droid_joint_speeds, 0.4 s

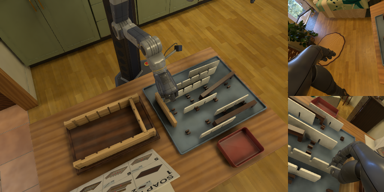R joints -6 0 33 107 1 -66 9, 443 -364 52, 12 7 -99, 83 -55 6, 0, tips 14 39 124, 22 52 124, 6 54 123, -10 43 56, -22 42 51. L joints -12 41 -4 110 -8 -115 10, 493 113 266, 0 0 -100, -100 0 0, 96, tips 15 12 123, 21 -106 124, 4 -106 125, -13 -107 122, -28 -104 102. Torso joints 671. Base. Camera 603 -761 759, -32 40 -86, 83 55 -5

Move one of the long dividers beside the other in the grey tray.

[0.00, 0.00, 0.00, 0.00, 0.00, 0.00, 0.00, 0.97, -0.006, -0.046, 0.014, 0.003, 0.030, 0.010, 0.001, 0.022, 0.007, 0.000, 0.000, 0.000, 0.000, 0.000, 0.000, 0.00, 0.00, 0.00, 0.00, 0.00, 0.00, 0.00, 0.00, 0.000, 0.000, 0.000, 0.000, 0.000, 0.000, 0.000, 0.000, 0.000, 0.000, 0.000, 0.000, 0.000, 0.000, 0.000, 0.000, 0.000, 0.000, 0.000]
